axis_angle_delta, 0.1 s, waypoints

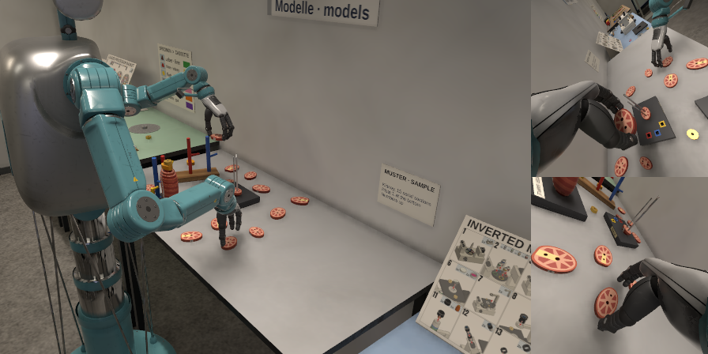R 357 -230 38, 0 0 -100, 73 68 0, 80, tips 15 -1 125, 22 94 126, 4 94 126. L 485 106 231, 0 -1 -100, -41 91 0, 55, tips 15 -11 125, 21 -80 126, 5 -81 125. Base. Camera -146 -1298 750, 46 79 -41, 86 -51 0

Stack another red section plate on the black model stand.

right position: 0.0 0.1 0.0; rotation: 0.97 -0.20 0.12 0.1; gripper: 7.9; thumb: 0.0 0.1 0.0; index: 0.0 0.0 0.0; middle: 0.0 0.0 0.0
left position: 1.5 -5.8 0.0; rotation: -0.02 -0.03 -1.00 12.1; gripper: 4.0; thumb: 0.1 -0.9 0.0; index: 0.0 0.6 0.0; middle: 0.0 0.3 -0.1
base: 0.0 0.0 0.0
